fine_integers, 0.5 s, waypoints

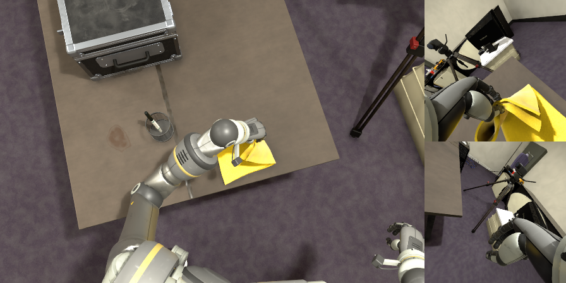R 630 -305 254, 0 0 -100, 100 0 0, 11, tips 12 28 105, 20 51 105, 5 51 105, -8 34 55, -18 33 50. L 707 127 130, -1 0 -100, -78 63 1, 0, tips 16 -33 104, 21 -48 106, 3 -42 103, -8 -36 47, -18 -35 43. Camera 451 115 1181, 17 11 -98, 50 -87 -1
62971,-30546,25363,-22155,-22233,21,1092,1227,2757,10474,2007,5124,10539,502,5094,10507,-810,3417,5501,-1792,3287,5021,70724,12735,13005,13453,-28312,-50,0,1570,-3315,10404,2096,-4813,10589,289,-4239,10277,-842,-3600,4703,-1836,-3504,4315

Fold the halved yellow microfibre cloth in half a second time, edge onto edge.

62963,-30564,25368,-22158,-22230,20,1101,1230,2736,10478,2007,5140,10544,500,5099,10505,-810,3417,5513,-1769,3235,5031,68946,14329,11860,13654,-28765,1731,0,1689,-5957,9049,1698,-3224,9889,401,-3369,9792,-850,-3612,4670,-1807,-3507,4322
